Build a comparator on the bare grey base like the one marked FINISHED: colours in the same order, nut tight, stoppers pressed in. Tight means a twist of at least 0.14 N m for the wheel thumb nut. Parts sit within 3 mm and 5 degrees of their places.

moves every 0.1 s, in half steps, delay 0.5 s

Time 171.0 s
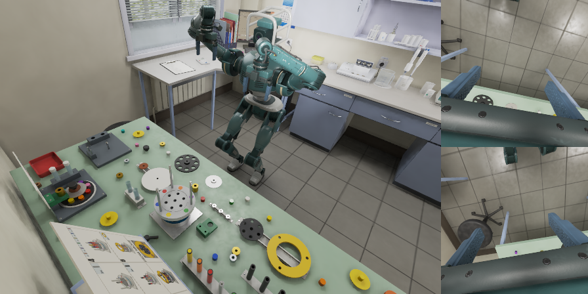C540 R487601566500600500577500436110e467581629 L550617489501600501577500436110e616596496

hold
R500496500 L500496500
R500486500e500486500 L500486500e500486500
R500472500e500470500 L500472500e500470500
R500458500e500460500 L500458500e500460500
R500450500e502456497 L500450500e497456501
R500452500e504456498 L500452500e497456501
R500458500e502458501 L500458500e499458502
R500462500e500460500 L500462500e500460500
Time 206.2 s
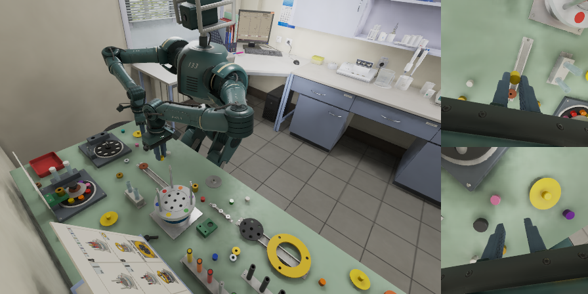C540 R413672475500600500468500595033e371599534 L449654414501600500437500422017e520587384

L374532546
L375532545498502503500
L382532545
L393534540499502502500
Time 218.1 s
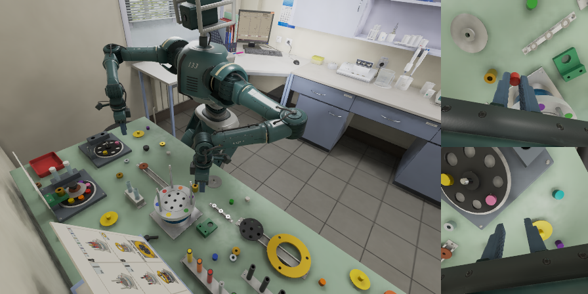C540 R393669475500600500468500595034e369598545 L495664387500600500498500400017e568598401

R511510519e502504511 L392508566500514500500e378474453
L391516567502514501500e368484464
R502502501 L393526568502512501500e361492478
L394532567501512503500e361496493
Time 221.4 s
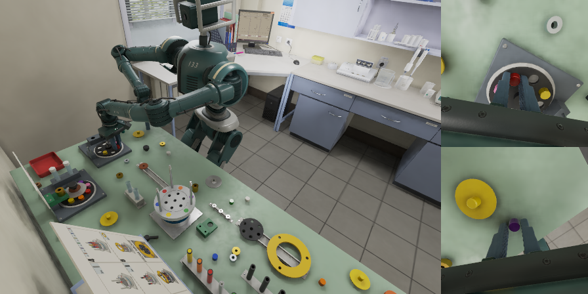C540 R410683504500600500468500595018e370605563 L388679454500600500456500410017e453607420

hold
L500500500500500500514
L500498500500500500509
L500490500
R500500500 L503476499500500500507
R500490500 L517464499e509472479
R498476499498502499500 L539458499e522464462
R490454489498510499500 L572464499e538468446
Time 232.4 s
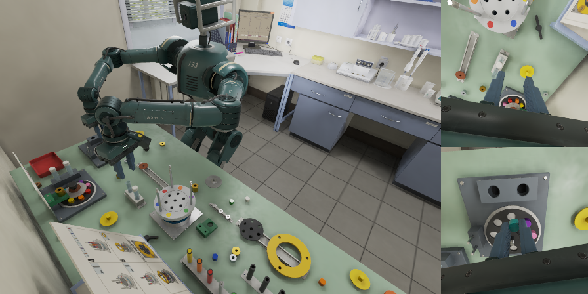C540 R369670459501600500552499585016e370600535 L437630368500600500455500411034e510582385

hold
R499508502
R501514503
R502516501
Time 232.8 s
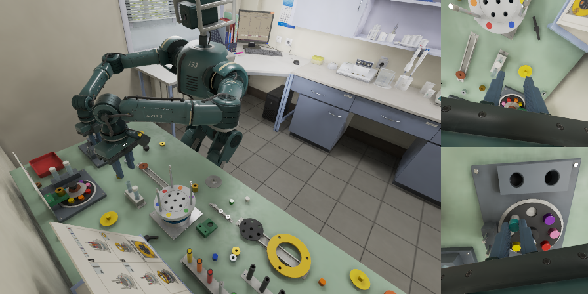C540 R366674452501600500552500585016e374603525 L437629367500600500455500411034e510581385

R500516500
R500512500
R500508500
R500504500
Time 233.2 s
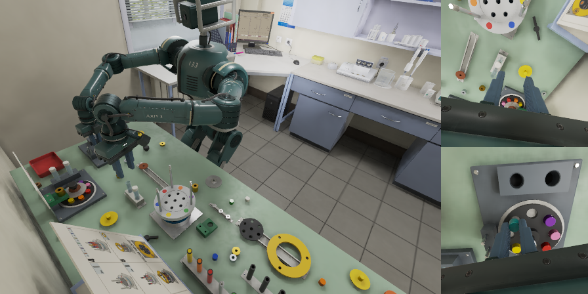C540 R366676452500600500552500585016e374604524 L437629368500600500455500411034e510581385

hold
hold
R500502500500500500515
R500502500500500500509
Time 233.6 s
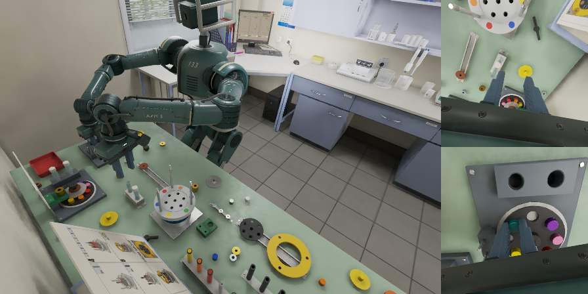C540 R366678452500600500552500585016e374605524 L437629368500600500455500411034e510581385

hold
hold
R500492500
R500482500
R509464501500498500508
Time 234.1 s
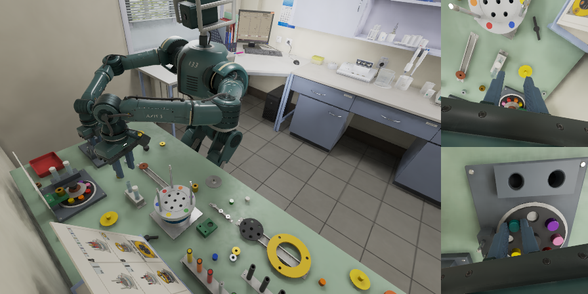C540 R366679452500600500552500585021e374606524 L437629368500600500455500411034e510581385

R526444505500494500500
R552438512500486500500
R584446517501476498500
R606454521501472498500
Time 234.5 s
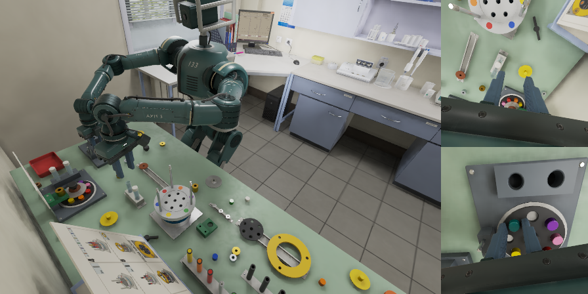C540 R366678452500600500552500585025e374605524 L437629368500600500455500411034e510581385

R613460524500470500500e498472506 Le502500501
R615466525501470498500e502476494
R618472525501470498500e504484486
R614482522501470498500e508486477
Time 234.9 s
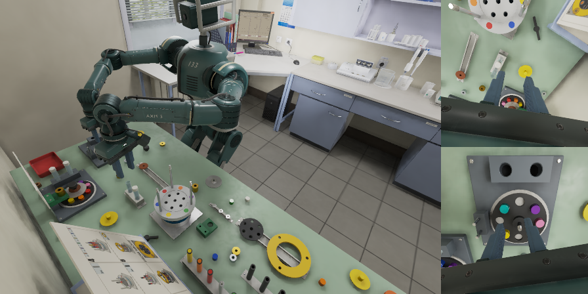C540 R375666454499600500545500589033e372600527 L437629368500600500455500411034e510581385

R604494523501472498500 Le502500501
R583496519501478498500
R559500512501484498500
R534504506
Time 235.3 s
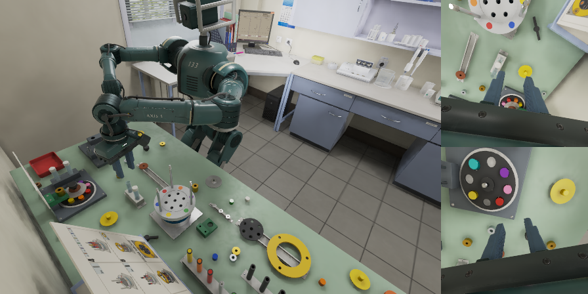C540 R400658459499600500524500597033e372594528 L437628368500600500455500411034e510581385

hold
R502500501498498499500
hold
hold
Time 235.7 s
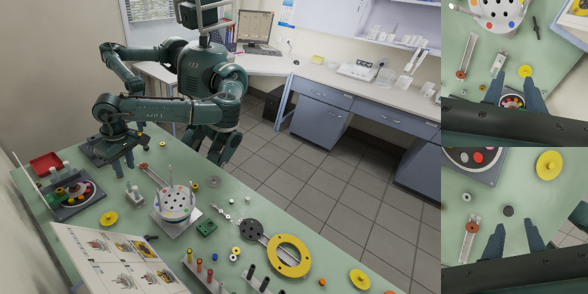C540 R420656463499600500505500600033e374591522 L437628368500600500455500411034e510581385

B500501501
B500504504
B501507508
B501511513
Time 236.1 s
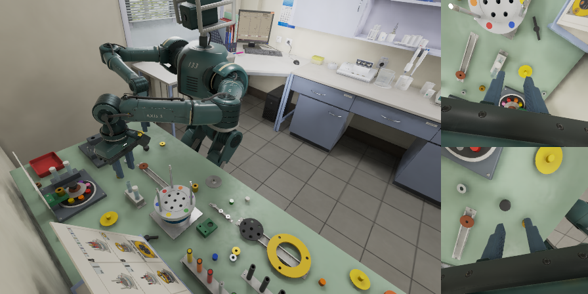C540 R423656464500600500502500600033e375592521 L437629368500600500455500411034e510581385

R501500498 B501515517
B501519521
B501523525
B502526528
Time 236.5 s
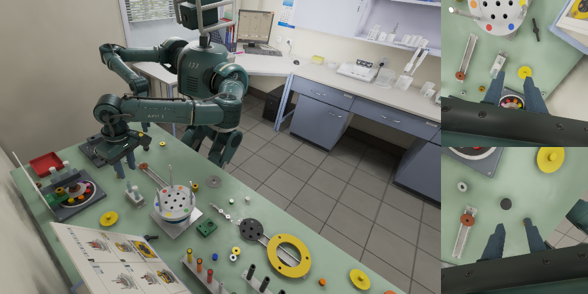C540 R424656462500600499502501600033e375592520 L439629366500600500456500410034e511581385

B502528531
B502530534
B501532536
B501535539
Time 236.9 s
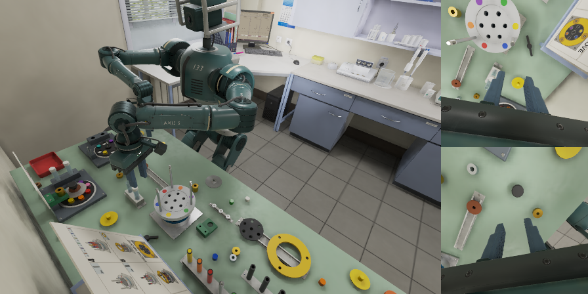C540 R431656453500600500496501600033e379592509 L452629358500600500461500408034e521581380

B502536540
B502537541
B502537542
B501538542
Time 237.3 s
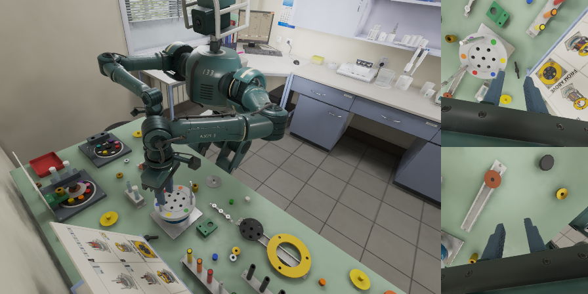C540 R445656436500600500486500599033e387592488 L475629344500600500471500404034e541581374

B501537541
B502536540
B502535540
B502534538
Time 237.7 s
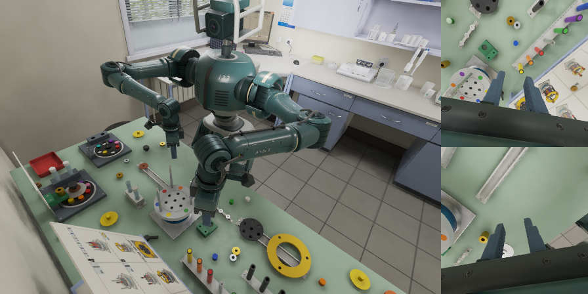C540 R465656418500600500474500596033e401592462 L506629330500600500483500401034e567581368

B502533536
B501530533
B501527531
B501524528
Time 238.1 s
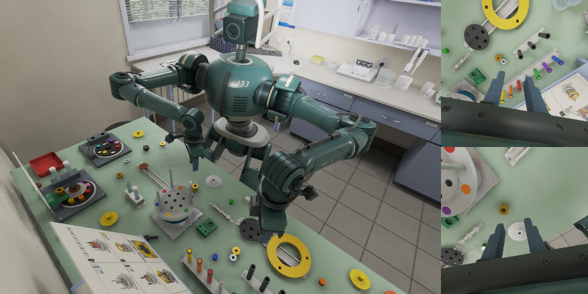C540 R487656402500600500461500592033e418592438 L540629320500600500496500400034e595581366

B502521524
B502518519
B501514515
B500511512
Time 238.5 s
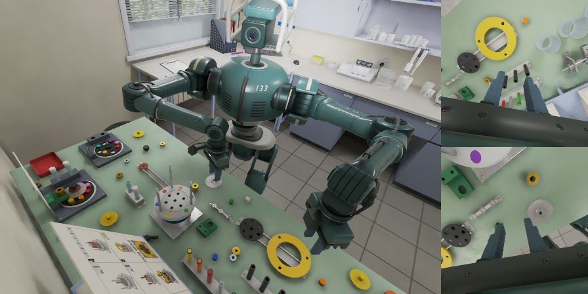C540 R508656391500600500452500588033e436592418 L569629316500600500506500400034e620581367

B500507508
hold
hold
hold
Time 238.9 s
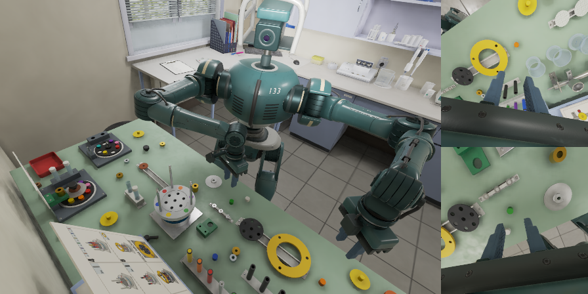C540 R521656386500600500446500584033e449592406 L586629314500600500513500401034e636581369

hold
hold
R500518500 L500518500
R498540499 L500540500
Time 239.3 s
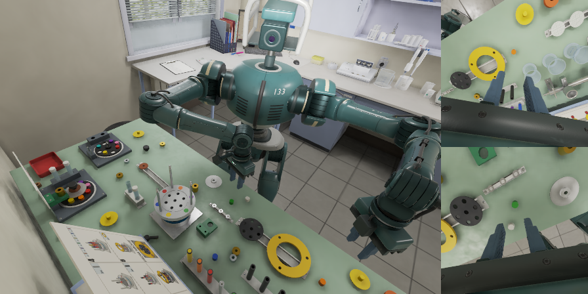C540 R526656384500600500444500583033e453592403 L593629314500600500515500401034e642581370

R499564497 L501570498
R499578497 L501594498
R501568498 L503614499e504538498
R500546500 L503624499
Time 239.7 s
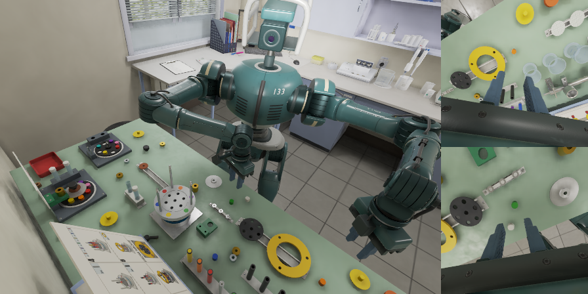C540 R525656384500600500444501583033e453592403 L593629314500600500515500401034e642581370

R498522499 L503616499
L503604499
R500500500 L501576498
L500548500
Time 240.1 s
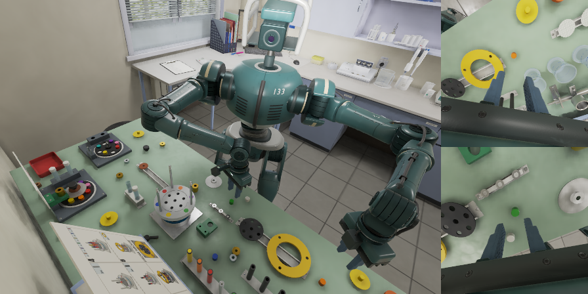C540 R525671384500600500444500583033e454599402 L593646314500600500515500401034e643587370

L500522500
L500506500500502500500
hold
hold
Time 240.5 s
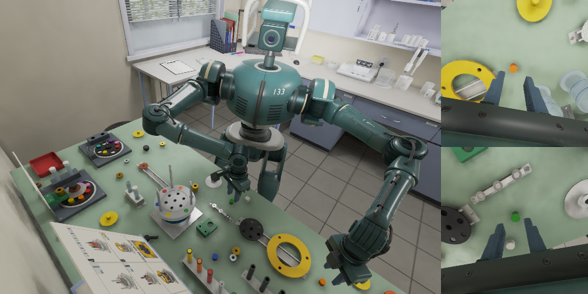C540 R525676384500600500444500583033e455603402 L593671314500600501516501401034e641597368

R497518501 L494518501e494500498
R496534502 L489536502
R499536502 L492538502
R500530500500500500477 L498530499498500499477
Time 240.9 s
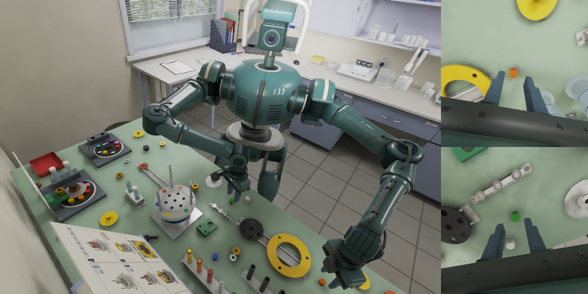C540 R525675384500600500444500583033e455603402 L593676314500600500515500401034e640600368

R500516500 L501516498
R500506500 L500506500
hold
hold
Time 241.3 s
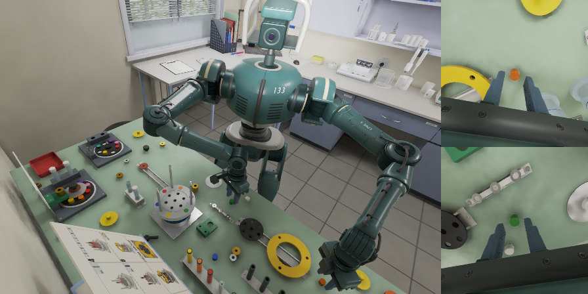C540 R525680384500600500444500583033e455604402 L592681314500600501515501401034e639601367

hold
R500502500502500501493 L500502500500500500493
R500502500500500500504 L500502500500500500504
hold
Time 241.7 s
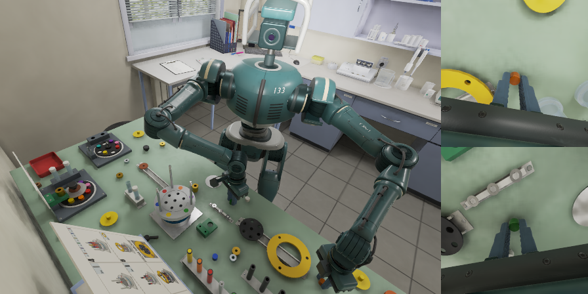C540 R525683384500600500444500583017e455607403 L592684314500600500515500401017e638603367

hold
R500490500502500501500 L500490500
R498474499502502501500 L499472502
R498448489500504500500 L498438499
R493428478500508500500 L498408499502500501500
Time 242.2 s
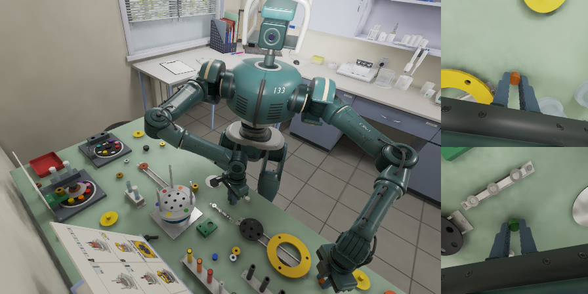C540 R525683384500600500444501583017e455607402 L592684314500600500515500401017e638603367

R486412460500514500500 L500382500
R481406442500520500500 L500368500e512444508
R476408427500526500500 L500366500500498500500e507440507
R474416419500528500500 L500382500
